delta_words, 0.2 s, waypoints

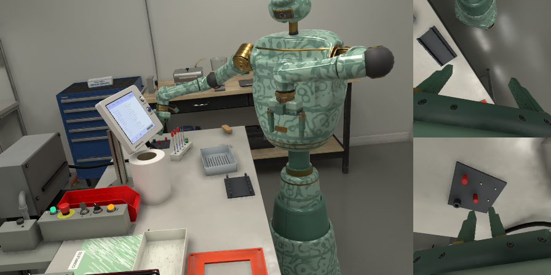R -339 690 1882, -25 94 -22, 63 -2 -77, 25. L 233 497 1229, 0 100 0, 74 0 -67, 110. Base. Camera 769, -4 37 93, 99 11 0

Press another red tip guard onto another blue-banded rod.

R left 7 down 23 away 8 tipaway 1 tipleft 1 L right 0 B500500500
